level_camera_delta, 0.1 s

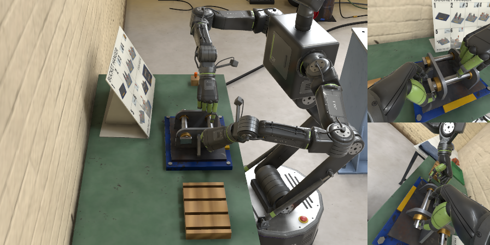R 139 1108 1490, 1 100 -2, 6 -2 -100, 41, tips 15 8 124, 15 85 126, 6 44 74, -10 40 66, -22 39 60. L 142 1133 1363, 3 82 58, 100 -7 4, 23, tips 14 -21 124, 14 -71 125, 7 -45 62, -10 -43 56, -22 -42 51. Base. Camera 2072, 2 61 79, 100 -3 0

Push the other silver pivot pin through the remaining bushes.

R500500500500500500499t500501501i500500500m500500500r500500500l501500499 L501500506500500500485t506470491i505530490m500501501r500500500l501500500 B500500500
